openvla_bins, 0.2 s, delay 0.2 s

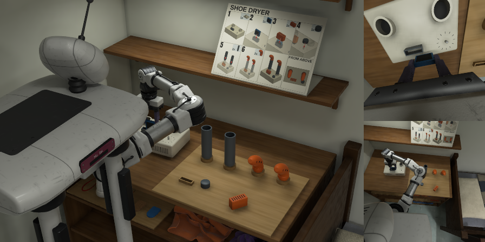R -133 3 2168, 3 87 50, 87 22 -43, 49. Base. Camera 2064, -3 -86 -51

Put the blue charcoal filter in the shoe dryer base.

126 127 133 128 128 128 91 128 128 128
